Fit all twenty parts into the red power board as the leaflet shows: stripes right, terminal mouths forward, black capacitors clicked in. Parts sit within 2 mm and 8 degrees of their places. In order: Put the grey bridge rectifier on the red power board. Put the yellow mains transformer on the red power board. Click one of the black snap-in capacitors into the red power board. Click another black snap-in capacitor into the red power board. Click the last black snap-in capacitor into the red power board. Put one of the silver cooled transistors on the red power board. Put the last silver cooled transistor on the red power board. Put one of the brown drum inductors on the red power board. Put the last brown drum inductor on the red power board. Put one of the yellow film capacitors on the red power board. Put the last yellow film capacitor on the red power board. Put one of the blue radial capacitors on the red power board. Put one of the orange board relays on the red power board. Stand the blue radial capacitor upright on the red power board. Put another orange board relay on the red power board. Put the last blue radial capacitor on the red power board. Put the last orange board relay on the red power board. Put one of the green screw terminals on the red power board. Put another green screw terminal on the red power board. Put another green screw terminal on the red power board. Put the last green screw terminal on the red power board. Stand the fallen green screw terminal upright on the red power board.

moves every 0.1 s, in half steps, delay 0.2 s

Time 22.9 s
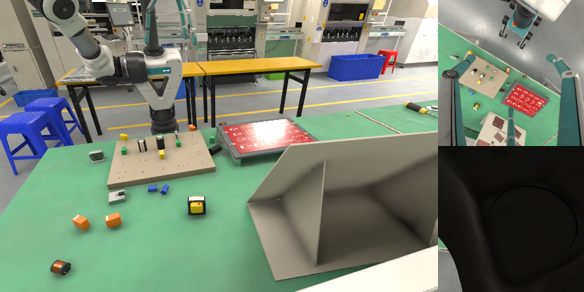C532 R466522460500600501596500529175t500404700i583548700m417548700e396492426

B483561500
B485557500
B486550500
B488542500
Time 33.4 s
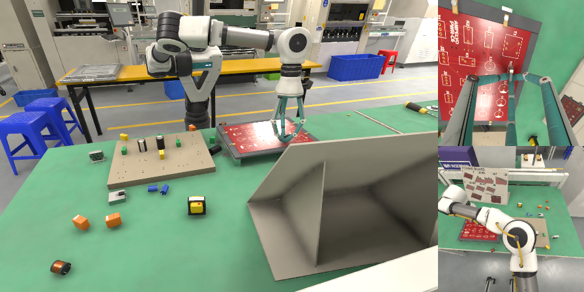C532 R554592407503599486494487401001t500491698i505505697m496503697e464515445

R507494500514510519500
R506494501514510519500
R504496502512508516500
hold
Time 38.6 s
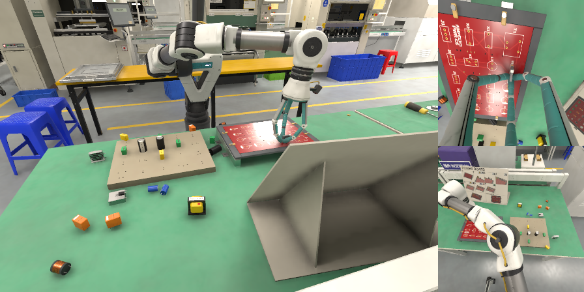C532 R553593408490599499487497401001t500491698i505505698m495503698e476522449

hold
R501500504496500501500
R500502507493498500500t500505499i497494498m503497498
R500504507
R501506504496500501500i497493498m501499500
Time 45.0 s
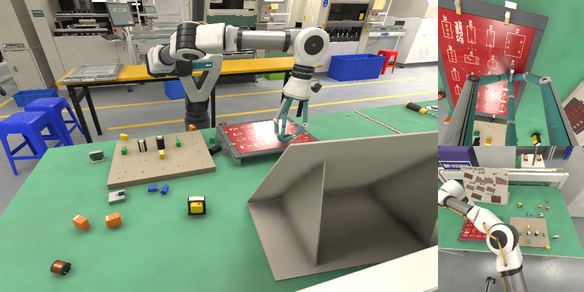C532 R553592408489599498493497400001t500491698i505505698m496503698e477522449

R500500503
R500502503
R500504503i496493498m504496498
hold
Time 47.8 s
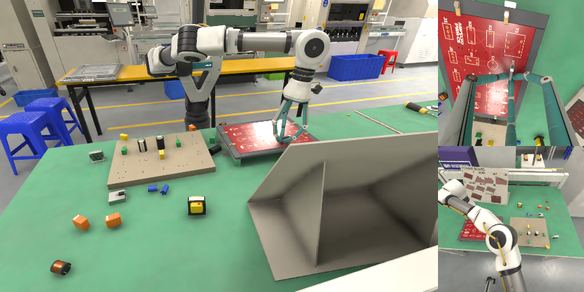C532 R553593408489599501491500400008t500488698i507506697m492505698e478524449

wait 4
Ri502501501
hold
R501498504
hold
R501492504
R501480502i502501501
R497462500500498500500t500501500
R479446488500490500500t500501500m497501500e495484506
R457440475502480499500t500500501i502500500m496502501e472478496
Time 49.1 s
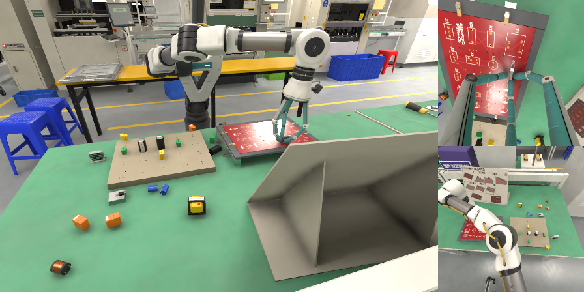C532 R553592408489599501491500400011t500486699i510508698m492505698e478524449

R424448454503464498500e443476477
R402464440506448495500t500499500m498501501
R390478434506436495500i501500501
R389488433506428495500
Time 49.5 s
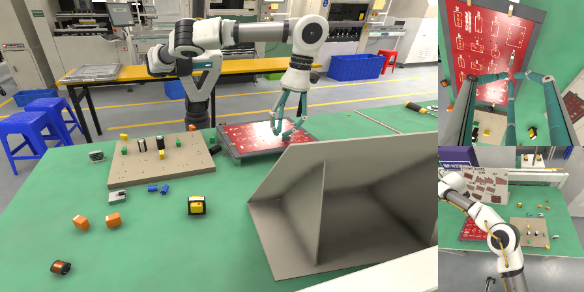C532 R547584404489599501500501400015t500486700i512508699m489507699e474519448

R391492436506424495500m499500500e404512461
R394496436506420495500e414514467
R395498438505418494500e413516469
R397498437505416494500e421520473
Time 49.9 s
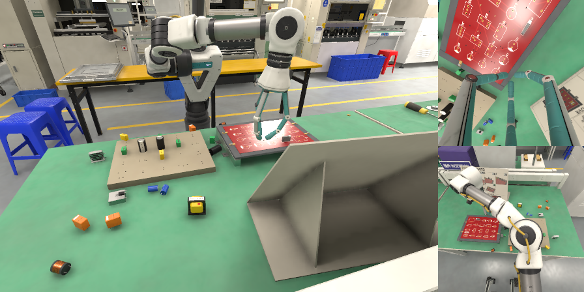C532 R530581393492600501537504407016t500486699i513508700m488507699e457519441

R395496438505416494500
R395496438504418495500
R394498436502418496500
R394500436502420496500e443526487
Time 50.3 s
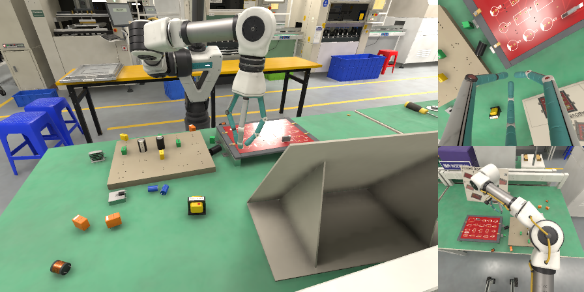C532 R514581382496600501575504433016t500486699i513508700m487507699e443520436

R394502436502426496500e450524489
R398502438502434496500e458522494
R407502444500446497500e466522495
R419504453499456498500e475520493
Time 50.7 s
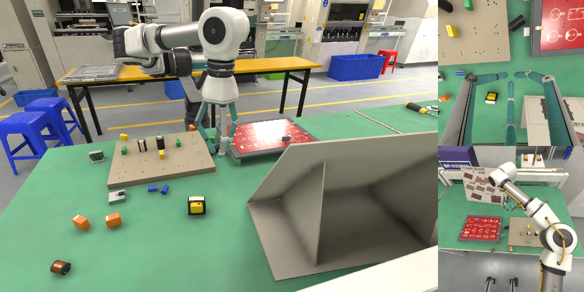C532 R497581371498600501596502472016t500486699i513508700m487507699e431524433

R436506463499468498500
R454508474499480498500
R474506484500488500500
hold
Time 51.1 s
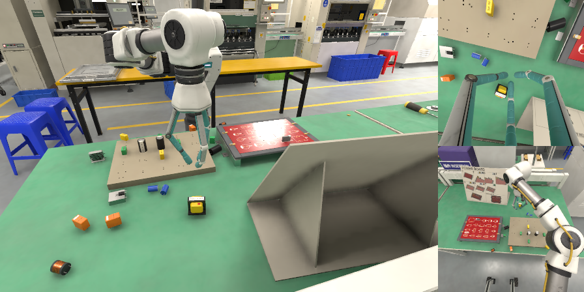C532 R483582362500600501600500499016t500485699i513508700m487507699e425526433

R497498500498498501500
hold
hold
hold
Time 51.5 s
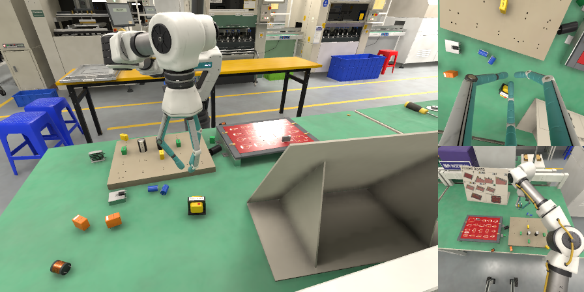C532 R480583360500600501600500504016t500485699i513508700m487507699e425527432

B504500500
B517500500
B532500500
B541500500
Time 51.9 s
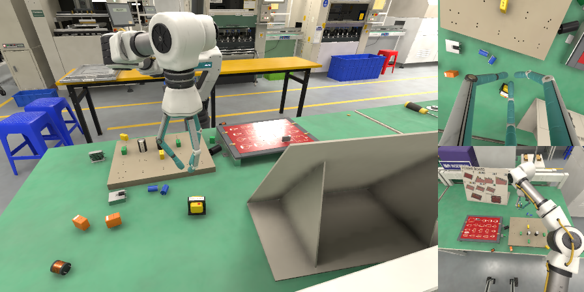C532 R480583359500600501600500504016t500485699i513508700m487507699e424527432

B540500501
R500492507 B531499501
B516499500
hold
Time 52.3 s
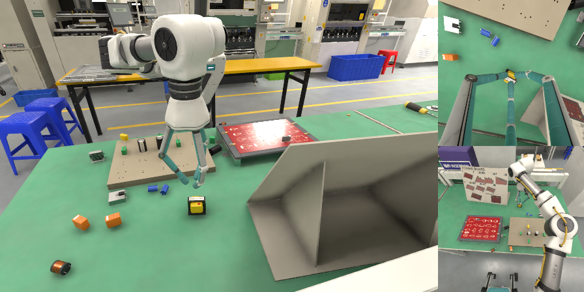C532 R485584344500600501600500504016t500485699i513508700m487507699e429528417

hold
hold
hold
hold
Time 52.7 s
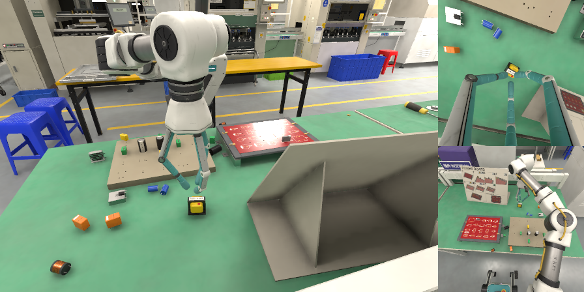C532 R485583341500600501600500504016t500485699i513508700m487507699e430527413

hold
hold
hold
R501508504
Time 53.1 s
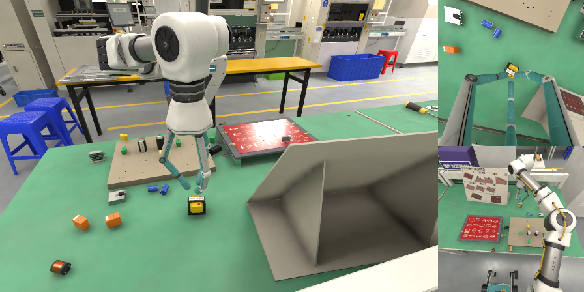C532 R485583341500600501600500504016t500486699i513508700m487507699e430527413

R501518504
R501526504
R501526504
R501518504
hold
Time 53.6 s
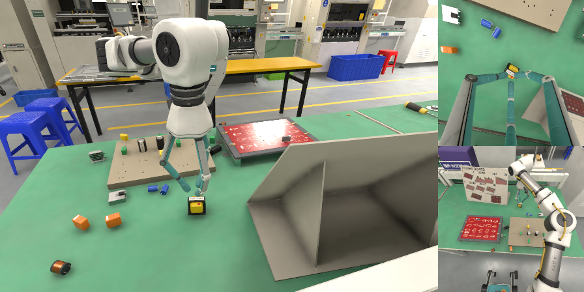C532 R485586341500600501600500504016t500486699i513508700m487507699e429529413

hold
hold
hold
hold
R502496503
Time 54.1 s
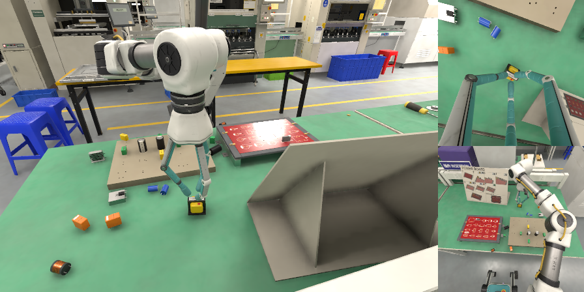C532 R485588341500600501600500504016t500486699i513508700m487507699e428530413

hold
hold
R502496503
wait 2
R502504503t500494501i505502500m495503501
R501510504t500488501i510505500m490506501
R501518504t500484500i514508500m486509500
R499520506497498500500t500486500i513507500m487508500
R498524504
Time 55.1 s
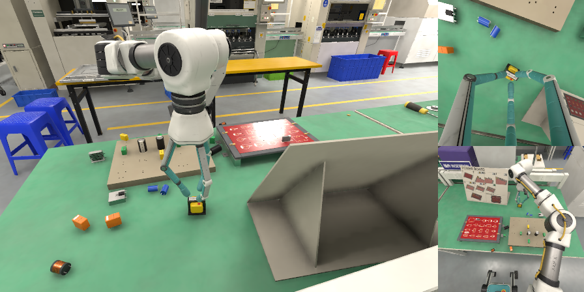C532 R486589341500600501600500504027t500480700i517510700m483510700e428530413

R498526504
R500524503500500500500
R502518503
R502510503
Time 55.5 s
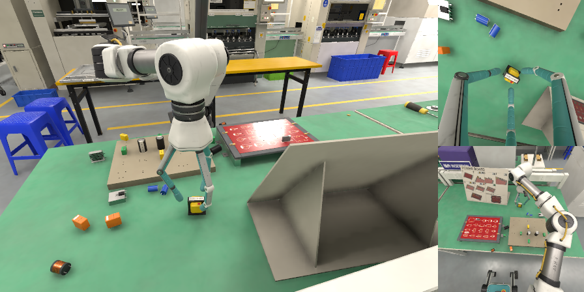C532 R485593341500600500600500505055t500466700i530517700m470517700e426532412

hold
hold
hold
hold
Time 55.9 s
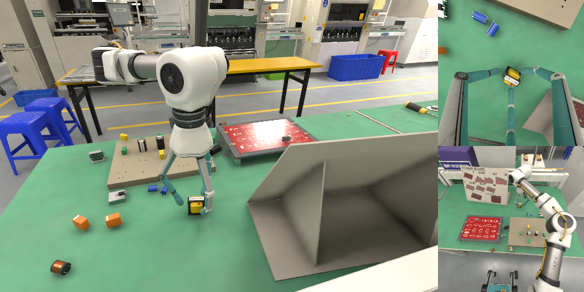C532 R486596341500600500600500504056t500466700i530517700m470517700e426534412

R500498503t500506500i495497500m505497500
R500500503t500512500i490494500m510494500
Rt500513500i489494500m511494500
Rt500504499i495498499m504497499
R502498503t500510496i487493495m513492495
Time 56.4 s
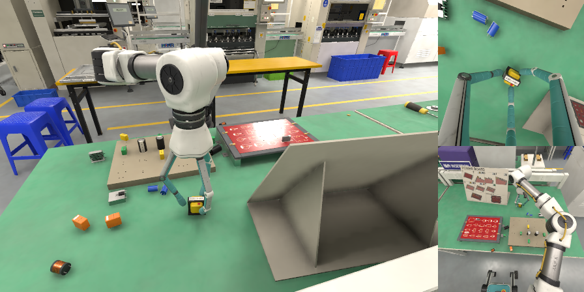C532 R485596341500600500600500505040t500475700i523513700m477514700e426534412

Rt500518493i476486490m524486490
R502496503t500523492i471483488m530484488
R500490503t500520494i471485489m529486489
R500472503t500517495m529487489
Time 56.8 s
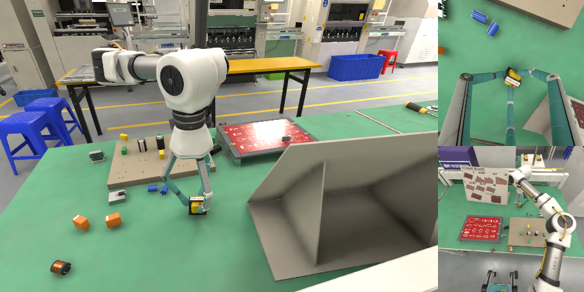C532 R485596341500600500600500505030t500481697i520510698m480510698e426534412

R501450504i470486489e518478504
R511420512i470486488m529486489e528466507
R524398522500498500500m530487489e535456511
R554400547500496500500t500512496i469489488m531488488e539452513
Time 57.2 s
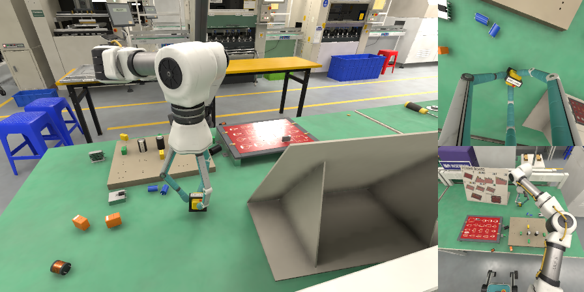C532 R485592341500600500600500505028t500484697i520509699m480510698e426533412

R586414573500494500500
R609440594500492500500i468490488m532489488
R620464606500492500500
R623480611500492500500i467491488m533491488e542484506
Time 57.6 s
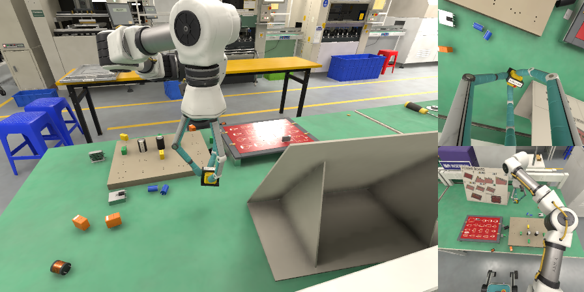C532 R494578348500600500600500507026t500486697i520508698m480509698e430524414

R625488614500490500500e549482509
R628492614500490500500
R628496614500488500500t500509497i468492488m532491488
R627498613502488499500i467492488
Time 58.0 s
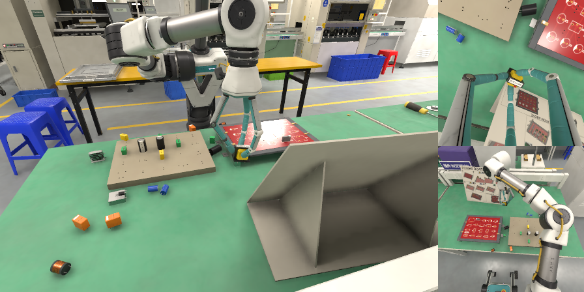C532 R514574366500600500599500512025t500486696i520509699m480510698e436520416

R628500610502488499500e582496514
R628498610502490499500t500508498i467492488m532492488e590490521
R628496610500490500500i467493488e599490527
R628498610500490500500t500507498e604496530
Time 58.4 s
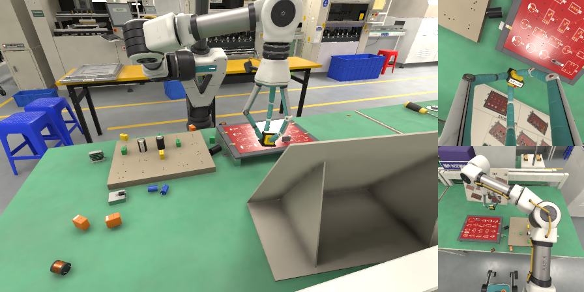C532 R534575384500600500598500518026t500487696i520509699m480510698e448519418

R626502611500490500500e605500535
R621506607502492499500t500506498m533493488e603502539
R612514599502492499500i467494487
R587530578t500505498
